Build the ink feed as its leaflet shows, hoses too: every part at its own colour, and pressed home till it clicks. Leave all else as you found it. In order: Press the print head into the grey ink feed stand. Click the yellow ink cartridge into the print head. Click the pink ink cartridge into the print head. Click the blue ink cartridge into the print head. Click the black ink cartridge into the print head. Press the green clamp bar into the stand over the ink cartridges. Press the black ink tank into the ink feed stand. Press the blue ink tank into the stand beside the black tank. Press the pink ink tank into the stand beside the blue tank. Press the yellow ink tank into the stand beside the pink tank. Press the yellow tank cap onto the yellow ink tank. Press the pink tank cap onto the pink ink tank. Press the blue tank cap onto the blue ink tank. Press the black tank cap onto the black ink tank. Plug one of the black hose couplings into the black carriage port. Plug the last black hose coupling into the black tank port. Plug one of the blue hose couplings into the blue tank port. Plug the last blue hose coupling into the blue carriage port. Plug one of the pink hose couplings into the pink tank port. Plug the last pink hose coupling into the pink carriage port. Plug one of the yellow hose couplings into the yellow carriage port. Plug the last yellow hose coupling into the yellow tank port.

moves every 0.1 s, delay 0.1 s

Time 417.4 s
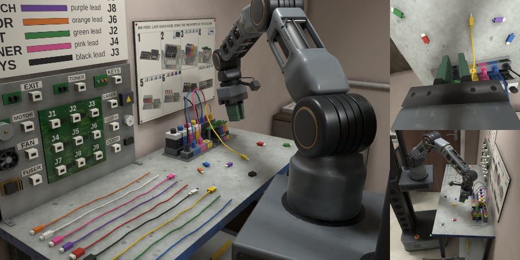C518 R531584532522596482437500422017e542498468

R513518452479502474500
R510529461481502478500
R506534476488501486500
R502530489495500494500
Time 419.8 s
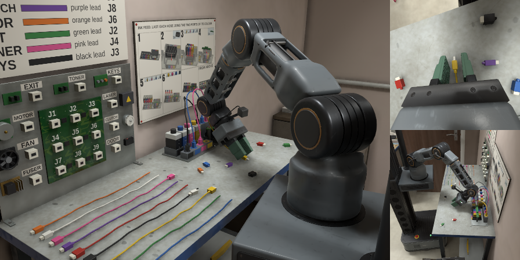C518 R535606513552571453433500425026e533515476

hold
hold
R500498500
R500489500501500501500
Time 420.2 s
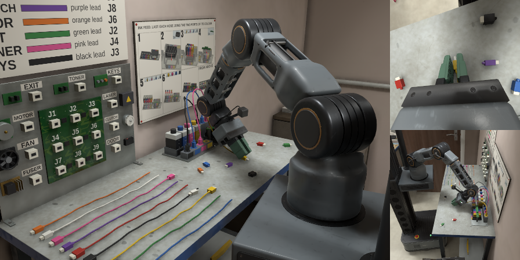C518 R535606513552571453433500425011e533515476

R499479501504500504500
R493478507511499512500
R484482514517498520500
R478487520521497526500
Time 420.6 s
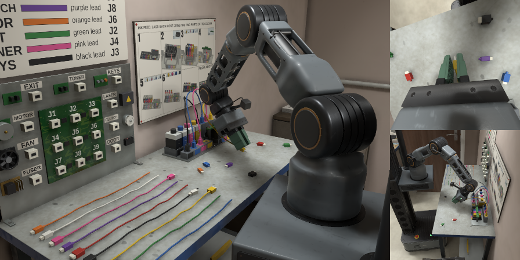C518 R533598515544582462434500425011e535507473

R476490522522498527500
R479493520519498523500
R483495516515498518500
R486497513512499515500
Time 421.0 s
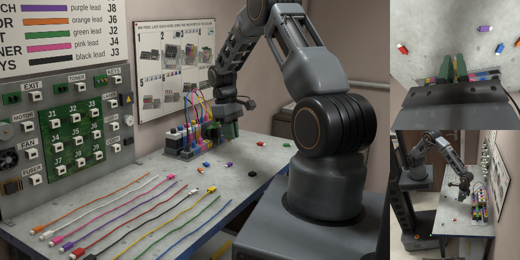C518 R524595523513599489437500422011e540495465

R485497512512499515500
R480497515515498520500
R476495519518498524500
R478497518517498523500
